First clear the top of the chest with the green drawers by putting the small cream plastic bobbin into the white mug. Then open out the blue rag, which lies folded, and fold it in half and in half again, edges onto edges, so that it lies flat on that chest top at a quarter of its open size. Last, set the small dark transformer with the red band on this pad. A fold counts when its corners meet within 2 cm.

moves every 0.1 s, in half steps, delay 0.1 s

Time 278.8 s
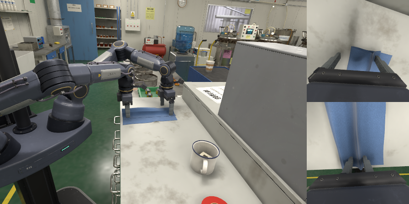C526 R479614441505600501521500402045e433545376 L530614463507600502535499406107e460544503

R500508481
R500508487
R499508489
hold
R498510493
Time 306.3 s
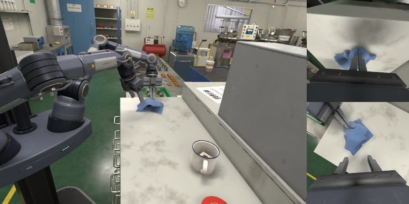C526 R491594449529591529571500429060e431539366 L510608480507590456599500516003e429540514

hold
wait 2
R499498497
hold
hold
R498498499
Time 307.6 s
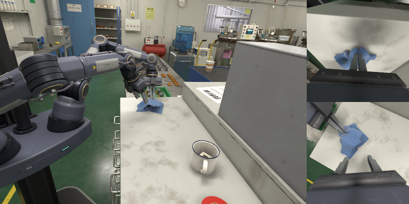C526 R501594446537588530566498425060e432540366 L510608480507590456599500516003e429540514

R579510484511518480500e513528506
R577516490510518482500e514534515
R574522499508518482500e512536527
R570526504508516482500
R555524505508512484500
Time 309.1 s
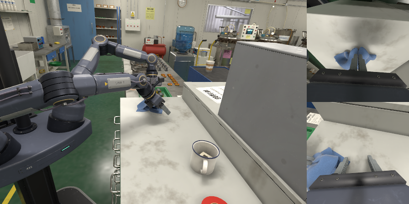C526 R527608446561574529547495412060e436553373 L510608480507590456599500516003e429540514

R491524501
R494514500
hold
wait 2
R496500499
hold
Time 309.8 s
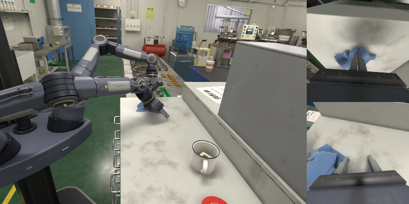C526 R526612446561574529547495412060e437554373 L510608480507590456599500516003e429540514

hold
hold
R499500496
R507500485
R512500477
R513500475
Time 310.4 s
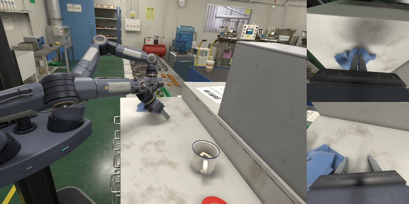C526 R528612444561574529547495412060e437555372 L510608480507590456599500516003e429540514

R512500477
R512500477
R513500475
R513500475
R513500475
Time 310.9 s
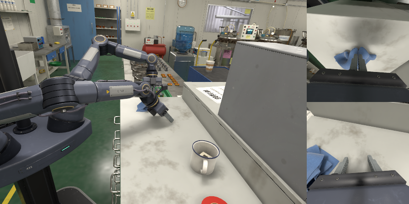C526 R532613437561574529547495412060e438557369 L510608480507590456599500516003e429540514

R512500477
R512500477
R513500475
R509502480
R503502490
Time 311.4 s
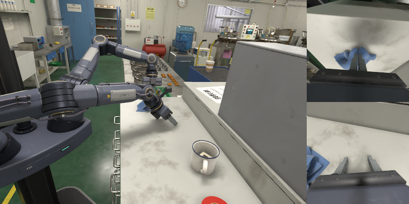C526 R535613432561574529548495412060e439558366 L510608480507590456599500516003e429540514

hold
hold
hold
R492486512
R482474528496500499500
R472474548497500497500
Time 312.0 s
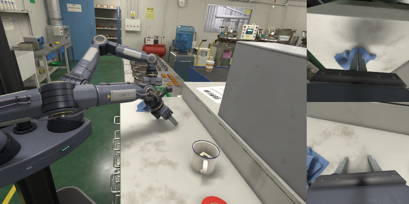C526 R534611434561574529548495412060e438557368 L510608480507590456599500516003e429540514

R467486555
R469496555
R475504544
R479514533
R483518526
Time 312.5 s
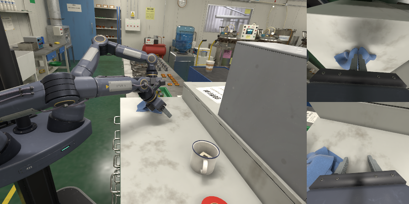C526 R528610446561574528547494412060e437555374 L510608480507590456599500516003e429540514

R489512513
hold
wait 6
R498502499
R499502497
R502502488
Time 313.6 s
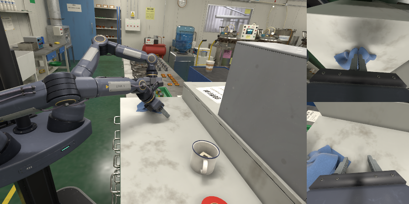C526 R527613448561574528547494412060e436555377 L510608480507590456599500516003e429540514

R509502480
R513502475
R513502475
R511502472
R511502472
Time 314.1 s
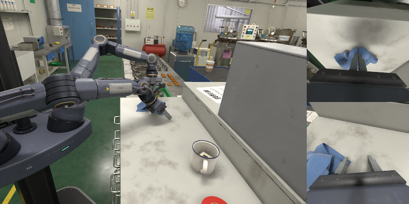C526 R530613444561574528547494412060e437556374 L510608480507590456599500516003e429540514

R511502474
R513502475
R513502473
R511502472
R511502472
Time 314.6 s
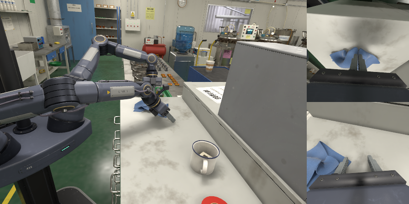C526 R534613437561574529548494412060e438557370 L510608480507590456599500516003e429540514

R513502475
R508502482
hold
hold
hold
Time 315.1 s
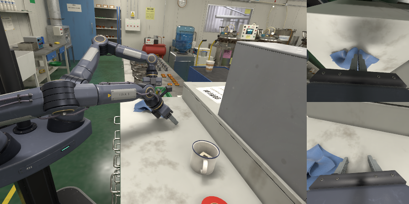C526 R536613434561574529548495412061e439558368 L510608480507590456599500516003e429541514

R489478494497500501529
R474454496497500503500
R448440506495498509500
R425448517492494516500
R410452525491492522500
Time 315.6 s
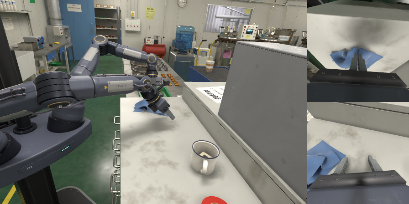C526 R527603435556579527550495413077e436548366 L510608480507590456599500516003e429540514

R405458526490492524500
R403458527490490524500e483466507
R403460527490490524500e484472511
R422468521491492520500e487480515
R444476515495496515500e491486514
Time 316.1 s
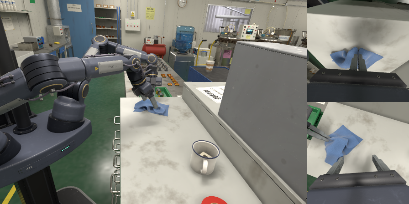C526 R505594441538589524556498417090e432540367 L510608480507590456599500516003e429541514

R470484509498498508500e497494510
R487494502
hold
hold
hold
R489510509502516501460
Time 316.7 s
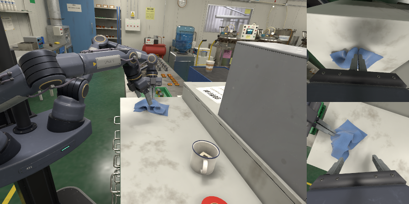C526 R500592442534591522557499418090e430538368 L510608480507590456599500516003e429540514

R482520517504534501460
R477526520504546501460
R475526519504550499460
R474528521504550499460
R474528521506550500466
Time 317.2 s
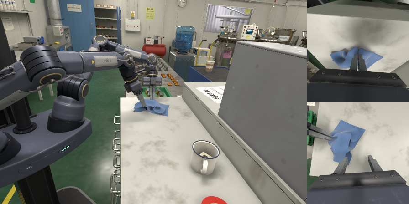C526 R496598446539591513526502403050e427535376 L510608480507590456599500516003e429540514

R475530519506550502500
R475530517506548502500
R482532517504536501500
R489532515503520499500e503524528
R493536515
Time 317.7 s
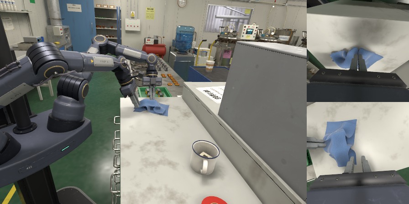C526 R491606452541591501488506401021e425537387 L510608480507590456599500516003e429540514

R496534511500502500500
R498522508
hold
R498500499
hold
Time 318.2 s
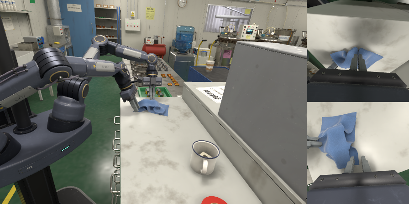C526 R491612454541591500486506401021e426540389 L510608480507590456599500516003e429540514

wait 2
R506502506
R515504513498500499500
R513504523
R506500525
R501498517500500500500
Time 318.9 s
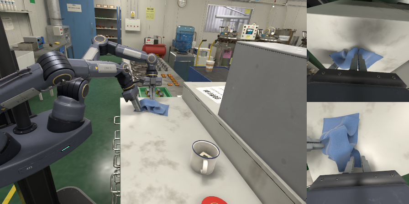C526 R493613457541591499486506401021e426544393 L510608480507590456599500516003e429540514

hold
hold
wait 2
R496500499
hold
R498502499
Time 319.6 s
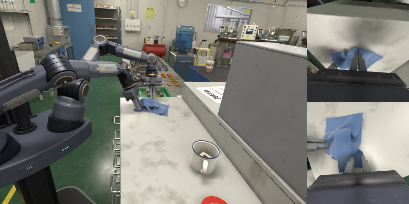C526 R493613459541591499486506401021e425546395 L510608480507590456599500516003e429540514

R498502499
R496502499
R496502499
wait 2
R497502497500500500536
R497502495
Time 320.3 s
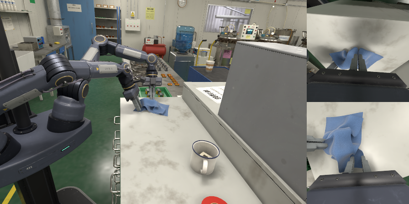C526 R493614459541591499486505401021e425546395 L510608480507590456599500516003e429540514

R497502491
R496502486
R495502482497502501500
R494504479
R494502479
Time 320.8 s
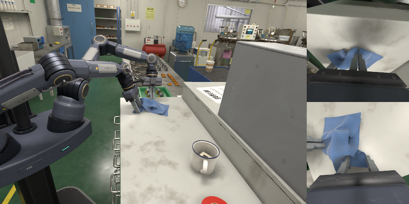C526 R493613457541591498485504401057e426544393 L510608480507590456599500516003e429540514

R496502480
R497502484
hold
R497502495498502499500
hold
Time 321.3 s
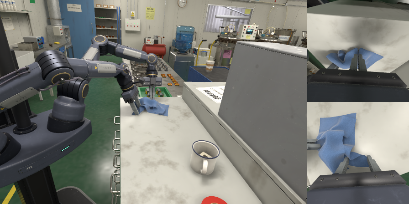C526 R492613454541591498485504401057e426542391 L510608480507590456599500516003e429541514

hold
hold
hold
hold
L498498499500500500532
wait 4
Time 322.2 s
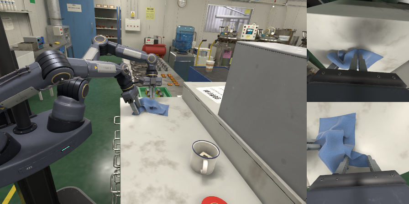C526 R492613453541591497484503401057e426542391 L510608480507590456599500516018e429541514

R499502497
hold
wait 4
L499500497
hold
hold
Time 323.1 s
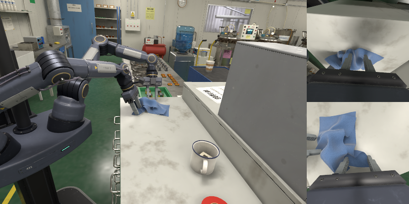C526 R492613453541591496484503401057e426543391 L510608480507590456599500516035e429541514

L498498499
L498496499501500498523
L498480506
L495460515e492494499
L495440522
L495432522
L503436509503516499500
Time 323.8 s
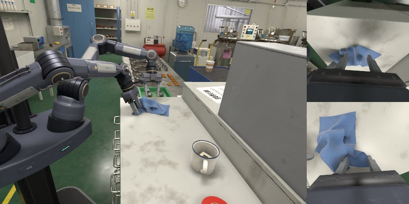C526 R492613453541591496484503401057e426542391 L509599483508590456599499516058e427537512

L509452490506538496500
R499502497 L519470475509556492500
L522480465509564490500
L525484462510568489500
L526486460510568489500
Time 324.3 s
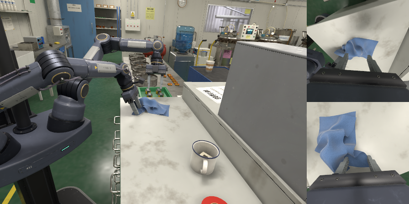C526 R492613453541591496484503401057e426542391 L514590479496592462596494474058e440538510

L526490460510568489500e567520482
L525494462512566489500e564520479
L528500461512568489500
L528504461510566489500
L530510461510566489500e552498464
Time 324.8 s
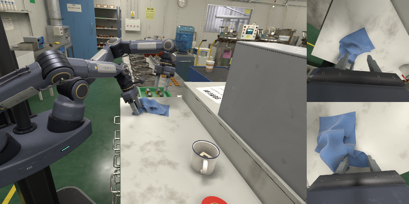C526 R492613453541591496484503401057e426542391 L521589469485596477562491422058e457542503

L530518459510568489500e548498463
L530522459510566489500e549510468
L530526461510566489500e547522473
L528524465510560489500
L525522468508554490500
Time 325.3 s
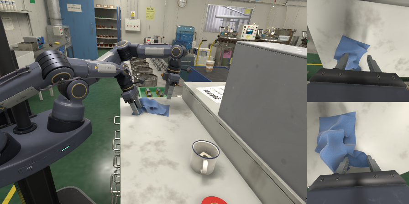C526 R492613453541591496484503401057e426542391 L530594459486599495506496400058e469544495

L515514480504536493500
hold
L498498499
hold
hold
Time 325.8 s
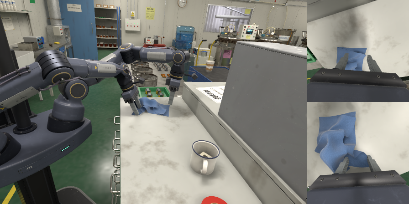C526 R492613453541591496484503401057e426542391 L533597456490599501485499401058e472546493

L500518500499498496500
L506544502499496489500
L509560505501494485500e493528523
L508560502499494485500
L499554502499496489500
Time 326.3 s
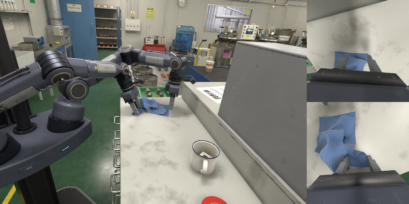C526 R492613453541591496484503401057e426542391 L535608456498600500488500401058e470550497

L489540503499498496500
L479522501
L470508503
L476498503
L487498500
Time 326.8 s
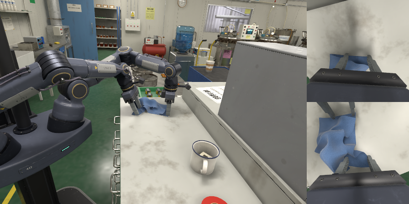C526 R492613453541591496484503401057e426542391 L531614457500600500489500401058e466550501

L496498499
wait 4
L496500499
L496502499
hold
R497502497502498501500 L500502500500498500500
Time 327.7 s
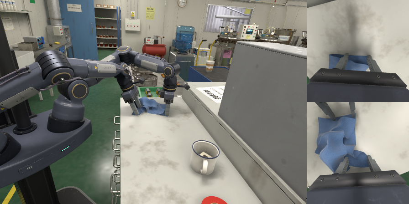C526 R492613453541591496484503401057e426542391 L531614457500600500489500401058e466550501

R497502491501494503500 L508502496500494500500
R497502484501490503500 L515502492500492500500
R495502482501488504500 L520502490500490500500
R495502482501486504500 L520502490500490500500
R495502482499486502500 L518502489501490498500
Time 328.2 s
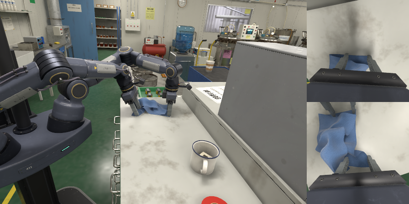C526 R492614450539592500492503400057e427541386 L534614455499600500495500400058e470551498

R495502482499486502500 L521502488501490498500
R495502482501488503500 L520500490500488500500
R495502482501488503500 L520500490500488500500
R494502481501488504500 L518502489499490497500
R494502481501486504500 L518502489499490497500
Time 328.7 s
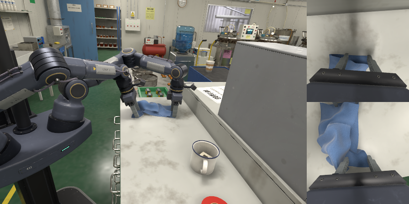C526 R491614446537593504504503400057e428538379 L540614453500600500505500400058e474552494

R495502482501486503500 L520500492500488500500
R495502482501486503500 L520502490500490500500
R494502481501488504500 L521502488500490500500
R495502484501490504500 L516502490501490498500
R495502490499494502500 L508502494
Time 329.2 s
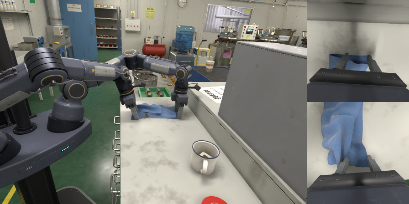C526 R491614442533594508515504401057e429538373 L545614450500600500514500401058e478553490

R497502495
hold
hold
hold
R498504499498502499500
R498504499494502498500
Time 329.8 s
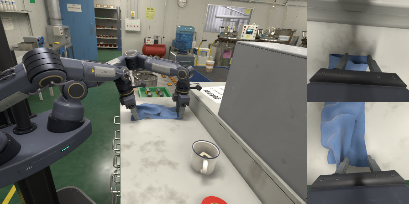C526 R490614441533594508517503401057e429537373 L546614450500600500516500401058e478553490

hold
hold
L498504499
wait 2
R498504499500500500490 L498504499500500500490
R499504497500500500490 L501502498500500500490
R499504497500500500490 L501502498500500500490
